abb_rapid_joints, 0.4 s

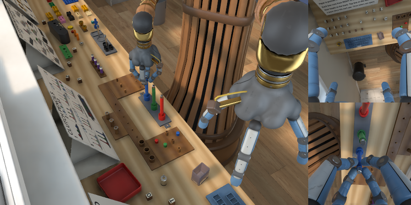R joints -35 -13 15 105 3 -92 94, 431 -141 138, 0 0 -100, 28 -96 0, 18, tips 0 -19 179, 19 0 179, 0 19 179, -19 0 179. L joints 7 52 3 61 -2 -113 80, 848 359 481, 0 0 -100, 0 -100 0, 195, tips 0 110 179, 110 0 179, 0 -110 179, -110 0 179. Torso joints 632. Camera 1302 361 1020, -61 -33 -72, -45 89 -2
T_ROB_R: MoveAbsJ [-34.6,-12.6,14.9,104.8,3.3,-92.5,93.7], vmax, fine, tool0;
T_ROB_R: g_MoveTo 18.1;
T_ROB_R: Set_thumb [0.0,-18.7,178.5];
T_ROB_R: Set_index [18.6,-0.4,178.7];
T_ROB_R: Set_middle [0.3,19.0,178.5];
T_ROB_R: Set_ring [-19.3,0.1,178.6];
T_ROB_L: MoveAbsJ [7.4,51.6,2.6,61.4,-2.3,-112.8,80.1], vmax, fine, tool0;
T_ROB_L: g_MoveTo 195.4;
T_ROB_L: Set_thumb [0.0,109.8,178.8];
T_ROB_L: Set_index [109.8,0.0,178.8];
T_ROB_L: Set_middle [0.0,-109.8,178.8];
T_ROB_L: Set_ring [-109.8,0.0,178.8];
Set_torso [631.9];

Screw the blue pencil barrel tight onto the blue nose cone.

T_ROB_R: MoveAbsJ [-40.9,-13.1,19.7,104.9,4.3,-92.5,49.9], vmax, fine, tool0;
T_ROB_R: g_MoveTo 19.5;
T_ROB_R: Set_thumb [0.0,-19.7,178.5];
T_ROB_R: Set_index [19.0,-0.3,178.8];
T_ROB_R: Set_middle [0.3,19.5,178.8];
T_ROB_R: Set_ring [-19.5,0.0,178.8];
